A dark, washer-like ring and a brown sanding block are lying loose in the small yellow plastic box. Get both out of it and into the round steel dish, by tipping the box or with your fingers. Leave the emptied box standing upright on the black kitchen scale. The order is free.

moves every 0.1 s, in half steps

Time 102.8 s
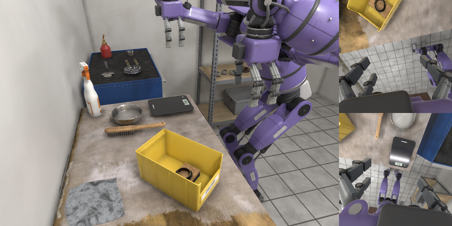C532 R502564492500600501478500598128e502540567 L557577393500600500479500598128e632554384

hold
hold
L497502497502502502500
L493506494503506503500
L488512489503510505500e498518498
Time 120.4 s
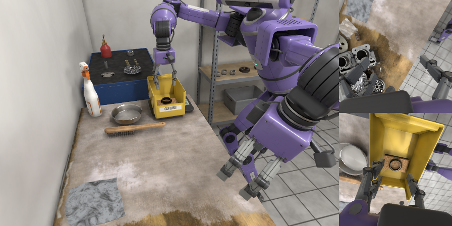C532 R495614494501600500598499520072e502540577 L540592336470593523561500579128e614557382

R498582498
R502566500
R502550502
R502534502
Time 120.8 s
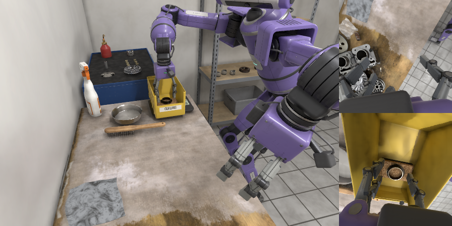C532 R494630494501600500598499520072e501549576 L540592336470593523561500579128e614557382

R500518502e500502502
hold
hold
R502498500500498500460
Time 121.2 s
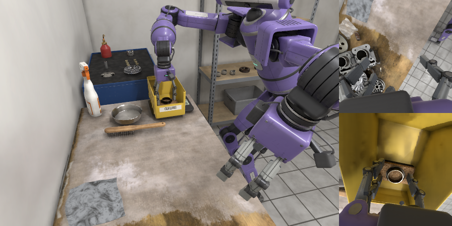C532 R494632494501600500598499520072e501549576 L540592336470593523561500579128e614557382

R500498500500498500460
R500500500500500500460
R500500500
R500500500500500500460
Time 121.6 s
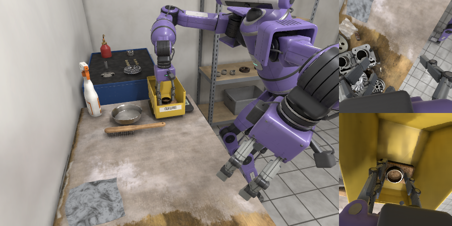C532 R494632494501600500598499521054e501549576 L540592336470593523561500579128e614557382

R500500500500500500490
R500500500500500500490
R500500500500500500490
hold
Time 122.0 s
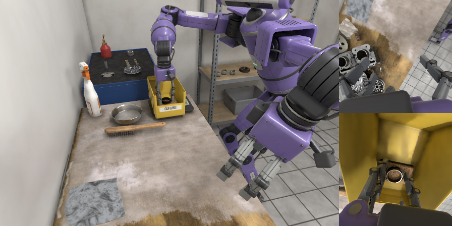C532 R494632494501600500598499521054e501549576 L540592336470593523561500579128e614557382

hold
hold
hold
R500482498
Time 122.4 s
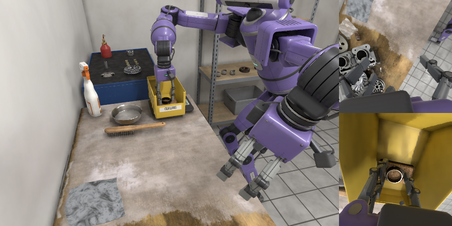C532 R494632494501600500598499521054e501549576 L540592336470593523561500579128e614557382

R498460498
R500436498
R500420498
R496410499
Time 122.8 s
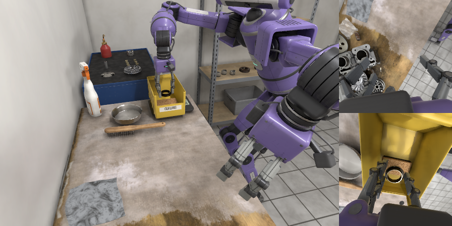C532 R494619494501600499598500521054e502543577 L540592336470593523561500579128e614557382

R486414497e511456498
R460436485
R436462474
R420486466
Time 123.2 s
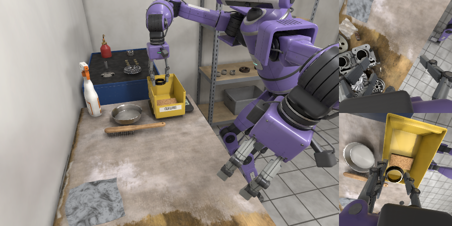C532 R486604491501600500598499521054e503537573 L540592336470593523561500579128e614557382

R410498464
R406504463
R404504460
R404508462
